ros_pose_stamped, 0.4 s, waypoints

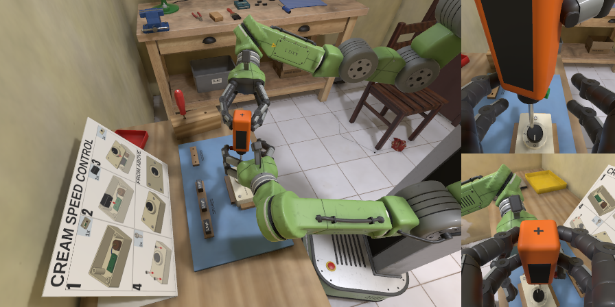R 612 66 292, 1 91 -42, 100 -1 0, 35, tips 18 -24 146, 18 26 146, -18 26 146, -18 -24 146. L 605 66 186, 32 -88 -34, -94 -34 0, 75, tips 18 46 147, 18 -45 147, -18 -45 147, -18 45 147. Base. Camera 592 468 655, 8 -64 -77, -99 -11 -2
right_pose: {position: {x: 0.6122, y: 0.0662, z: 0.2919}, orientation: {x: -0.598, y: -0.594, z: -0.383, w: 0.379}}
right_gripper: {position: 0.0347}
right_thumb: {thumb_x: 0.0184, thumb_y: -0.0243, thumb_z: 0.1460}
right_index: {index_x: 0.0184, index_y: 0.0264, index_z: 0.1462}
right_middle: {middle_x: -0.0184, middle_y: 0.0264, middle_z: 0.1462}
right_ring: {ring_x: -0.0184, ring_y: -0.0244, ring_z: 0.1461}
left_pose: {position: {x: 0.6053, y: 0.0656, z: 0.1857}, orientation: {x: 0.671, y: -0.472, z: 0.469, w: 0.328}}
left_gripper: {position: 0.0751}
left_thumb: {thumb_x: 0.0184, thumb_y: 0.0459, thumb_z: 0.1470}
left_index: {index_x: 0.0184, index_y: -0.0452, index_z: 0.1468}
left_middle: {middle_x: -0.0184, middle_y: -0.0452, middle_z: 0.1468}
left_ring: {ring_x: -0.0184, ring_y: 0.0452, ring_z: 0.1468}
base: {forward: 0.0000, left: 0.0000, turn_left: 0.000}

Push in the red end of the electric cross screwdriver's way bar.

right_pose: {position: {x: 0.6113, y: 0.0663, z: 0.2930}, orientation: {x: -0.598, y: -0.594, z: -0.383, w: 0.378}}
right_gripper: {position: 0.0201}
right_thumb: {thumb_x: 0.0184, thumb_y: 0.0124, thumb_z: 0.1267}
right_index: {index_x: 0.0184, index_y: -0.0238, index_z: 0.1148}
right_middle: {middle_x: -0.0184, middle_y: -0.0245, middle_z: 0.1152}
right_ring: {ring_x: -0.0184, ring_y: 0.0246, ring_z: 0.1157}
left_pose: {position: {x: 0.5906, y: 0.0653, z: 0.1856}, orientation: {x: 0.671, y: -0.471, z: 0.470, w: 0.328}}
left_gripper: {position: 0.0758}
left_thumb: {thumb_x: 0.0184, thumb_y: 0.0458, thumb_z: 0.1470}
left_index: {index_x: 0.0184, index_y: -0.0461, index_z: 0.1468}
left_middle: {middle_x: -0.0184, middle_y: -0.0461, middle_z: 0.1468}
left_ring: {ring_x: -0.0184, ring_y: 0.0460, ring_z: 0.1469}
base: {forward: -0.0001, left: 0.0001, turn_left: 0.000}
